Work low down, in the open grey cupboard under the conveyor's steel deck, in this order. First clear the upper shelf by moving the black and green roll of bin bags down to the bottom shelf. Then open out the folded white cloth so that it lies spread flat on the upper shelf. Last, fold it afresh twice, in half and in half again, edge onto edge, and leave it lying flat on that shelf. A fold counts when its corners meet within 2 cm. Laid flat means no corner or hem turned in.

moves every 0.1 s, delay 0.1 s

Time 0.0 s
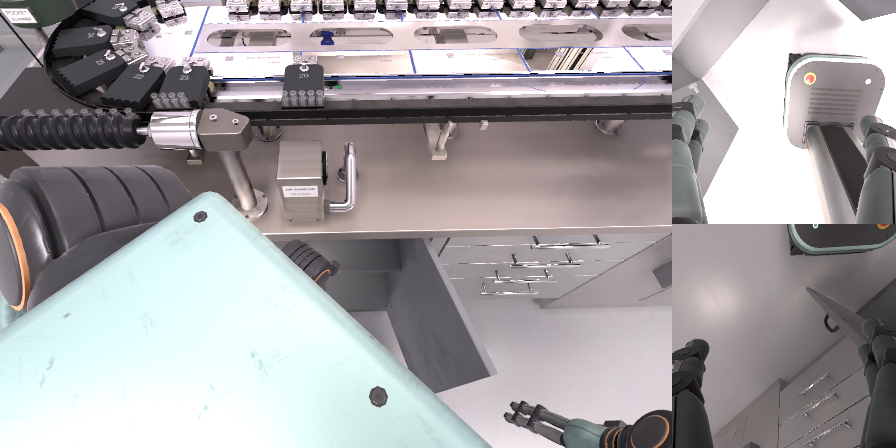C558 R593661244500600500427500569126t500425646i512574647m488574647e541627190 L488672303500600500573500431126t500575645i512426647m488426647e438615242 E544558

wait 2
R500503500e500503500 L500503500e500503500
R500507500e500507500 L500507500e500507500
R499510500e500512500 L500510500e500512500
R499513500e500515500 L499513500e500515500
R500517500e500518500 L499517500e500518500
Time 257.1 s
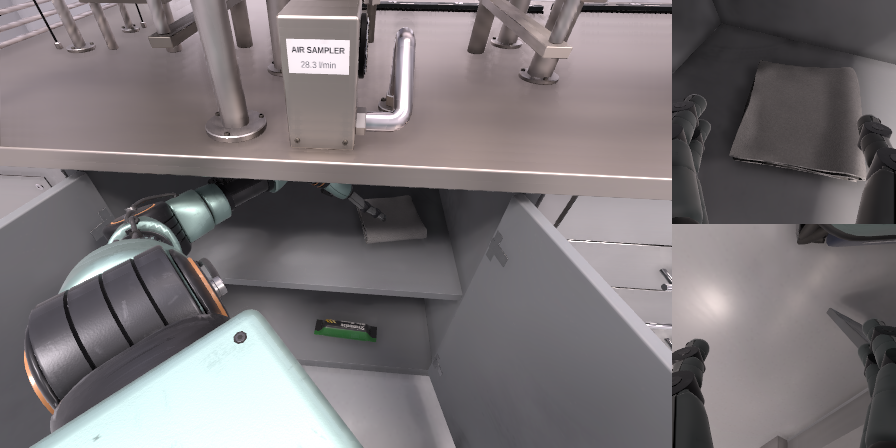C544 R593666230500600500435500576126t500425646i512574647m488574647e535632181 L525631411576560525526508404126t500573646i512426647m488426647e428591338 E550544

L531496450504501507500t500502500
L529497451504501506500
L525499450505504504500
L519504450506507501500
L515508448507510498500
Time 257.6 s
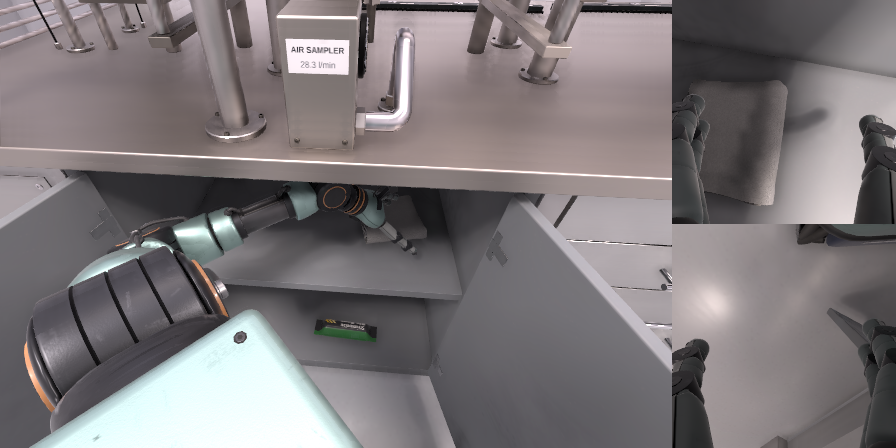C544 R593666230500600500435500576126t500425646i512574647m488574647e535632181 L539630386571565527520518404126t500575646i512426647m488426647e429598333 E550544

L513511446507512496500
L511512447506512496500
L511512445506513496500
L510512447506513496500
L511513445506513495500
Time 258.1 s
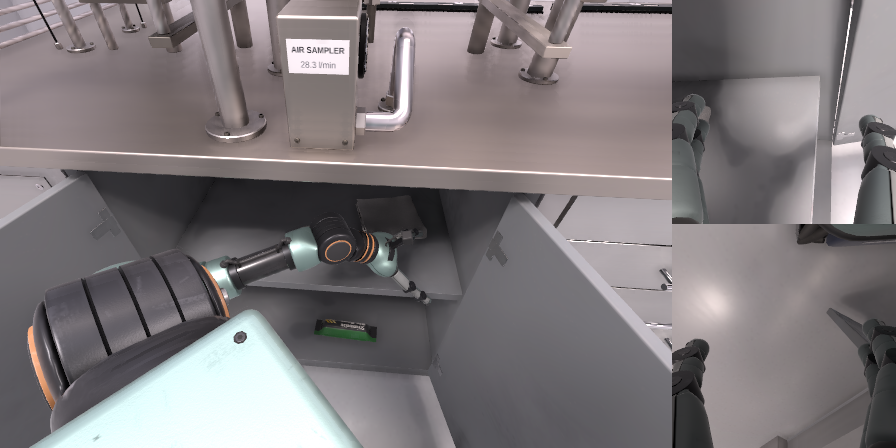C544 R593666230500600500435500576126t500425646i512574647m488574647e535632181 L547637355581556518500530405126t500575646i512426647m488426647e427613314 E550544

L510512447506512495500
L510511449506512496500
L506507467504508498500
L502502487
hold
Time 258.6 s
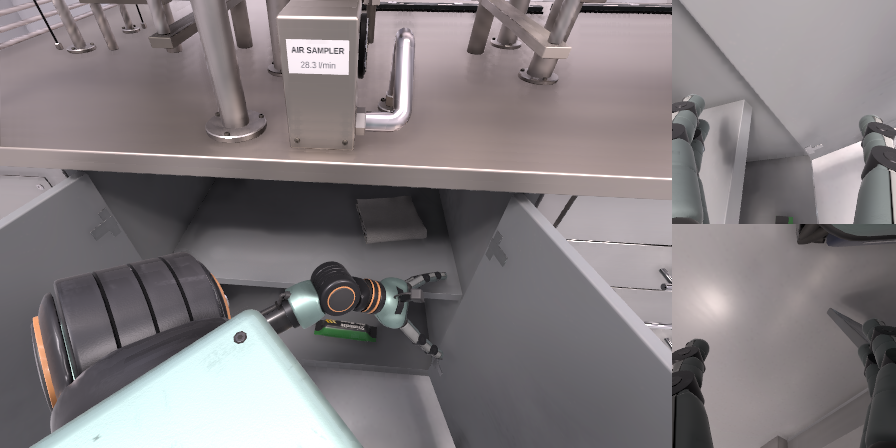C544 R593666231500600500435500576126t500425646i512574647m488574647e535632182 L551641336586551510488539409126t500575646i512426647m488426647e431622294 E550544

L500499500
hold
hold
hold
hold
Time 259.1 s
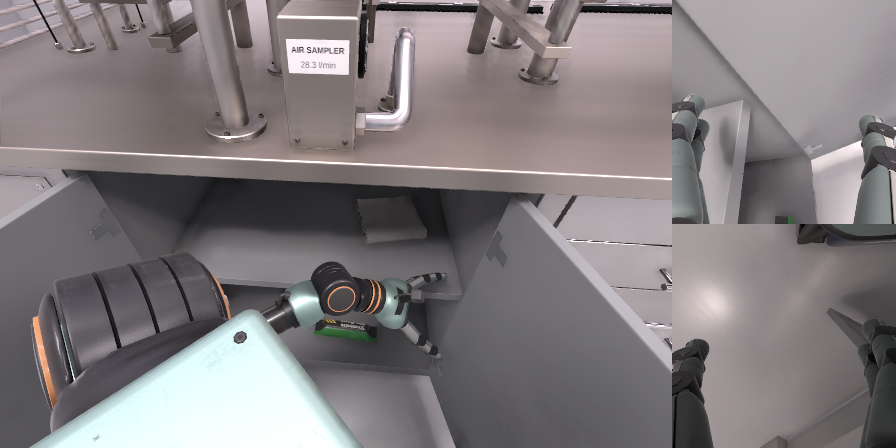C544 R593666230500600500435500576126t500425646i512574647m488574647e535632182 L551641336586551510487538408126t500575646i512426647m488426647e431622294 E550544

hold
hold
hold
hold
hold
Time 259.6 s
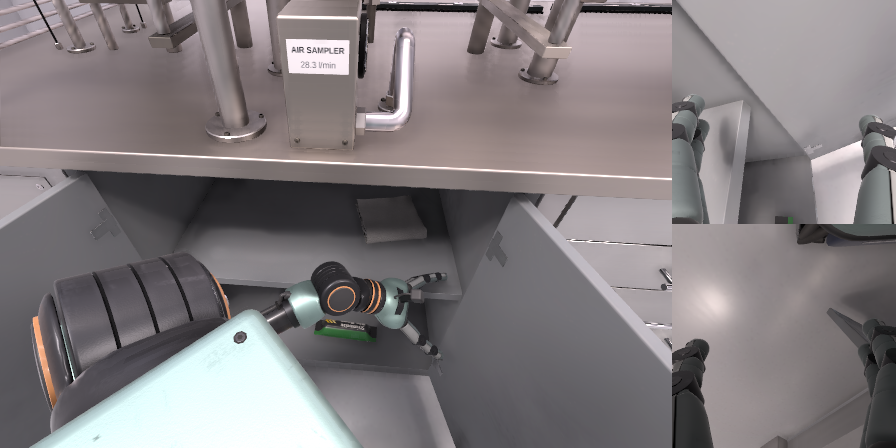C544 R593666230500600500435500576126t500425646i512574647m488574647e535632182 L551641336586551509488538408126t500575646i512426647m488426647e431622294 E550544

done
